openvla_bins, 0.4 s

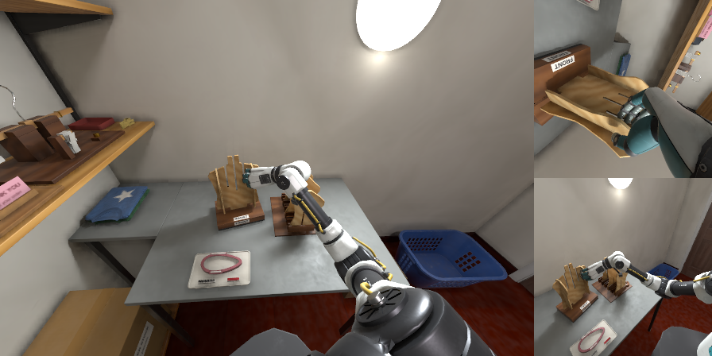R -52 2 740, -30 -15 94, -92 32 -25, 25, tips 15 26 124, 21 67 125, 3 67 125, -13 66 121, -27 67 110. Base. Head -33 36. Camera 696, 1 -79 -61

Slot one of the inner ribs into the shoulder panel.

134 131 111 128 127 127 64 128 129 128 128 128 128 129 128 128 128 128 128 128 128 128 128 128 128 128 128
